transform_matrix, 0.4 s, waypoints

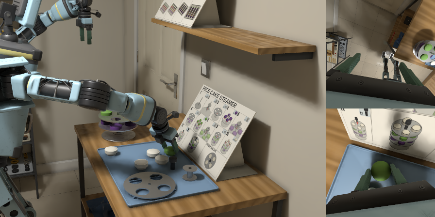R 613 -401 35, 46 19 -87, 39 -92 1, 53. L 481 310 403, 0 0 -100, 0 -100 0, 110. Base. Camera -163 -1718 725, 46 83 -32, 88 -48 2
right matrix: 0.797 0.389 0.462 0.613 0.340 -0.921 0.188 -0.401 0.499 0.007 -0.867 0.035; gripper: 0.053
left matrix: 1.000 0.000 0.001 0.481 0.000 -1.000 -0.002 0.310 0.001 0.002 -1.000 0.403; gripper: 0.110
base: 0.000 0.000 0.000

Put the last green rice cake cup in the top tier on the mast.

right matrix: 0.798 0.388 0.462 0.613 0.340 -0.922 0.188 -0.401 0.499 0.007 -0.867 0.058; gripper: 0.050
